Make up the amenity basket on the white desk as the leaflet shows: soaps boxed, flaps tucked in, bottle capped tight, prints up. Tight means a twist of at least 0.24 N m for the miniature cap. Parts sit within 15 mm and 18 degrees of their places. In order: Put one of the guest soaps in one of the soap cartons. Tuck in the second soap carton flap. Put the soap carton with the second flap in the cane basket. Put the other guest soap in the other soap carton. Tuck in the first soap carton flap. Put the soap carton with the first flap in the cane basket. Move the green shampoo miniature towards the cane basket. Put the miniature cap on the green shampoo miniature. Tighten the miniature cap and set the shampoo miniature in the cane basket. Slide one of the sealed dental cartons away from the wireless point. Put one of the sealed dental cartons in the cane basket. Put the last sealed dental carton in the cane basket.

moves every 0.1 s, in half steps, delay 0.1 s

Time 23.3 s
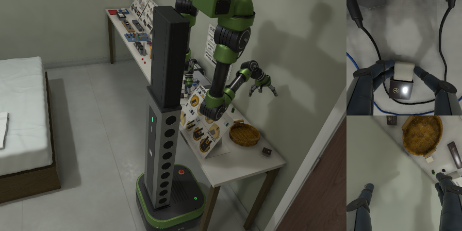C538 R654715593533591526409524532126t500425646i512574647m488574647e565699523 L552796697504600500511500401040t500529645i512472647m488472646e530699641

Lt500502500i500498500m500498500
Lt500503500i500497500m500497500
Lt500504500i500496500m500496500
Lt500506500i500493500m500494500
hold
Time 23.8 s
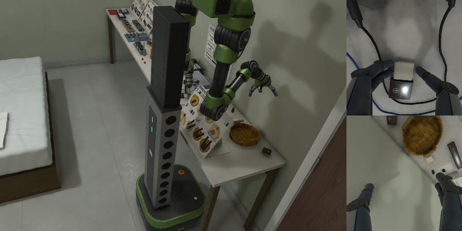C538 R654715593533591526409524532126t500425646i512574647m488574647e565699523 L552796697504600500511500401050t500534645i512467647m488467646e530699641

hold
Lt500502501
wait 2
R482502485496500505500 L494482498501494498500
R464506471492500512500 L492466499500486500500
R438510453485500520500 L488460498500458500500
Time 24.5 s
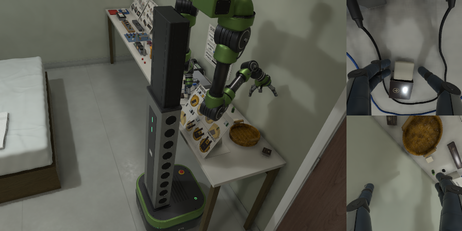C538 R652716592532591525408523532126t500425646i512574647m488574647e565699522 L552795697505600500513500401057t500538646i512464647m488464646e530699639

R420512438481500525500 L484466497497432501500t500504500i500496500m500495500
R408516430477500530500 L482476496497412501500t500512500i500487500m500487500
R403516424476500532500 L480484495497404503500t500520500i500480500m500479500
R405516427476500532500 L482490496497400503500t500519500i500481500m500481500
R410514431477500530500 L484494497497400501500
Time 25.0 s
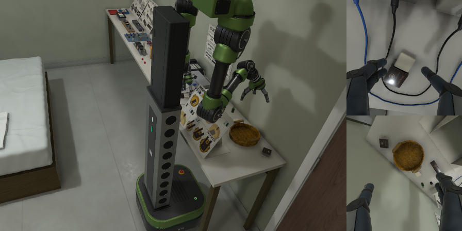C538 R635719579514598512405510530126t500425646i512574647m488574647e559697514 L549789697503600501561499421087t500553646i512448647m488448647e528699631

R426512445481500525500 L485496495497400501500
R446508460485500518500 L485496495499402502500
R470504477 L486496497499404502500
L488498498499410502500
L490498499500428500500
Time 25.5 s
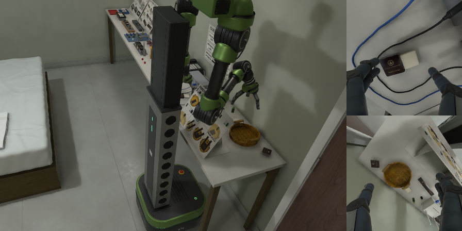C538 R623721569501600501404501529126t500425646i512574647m488574647e556696510 L546789696501600500596499474103t500561646i512440647m488441647e528699622

L492500497502450501500
L494500498502472501500
hold
hold
hold
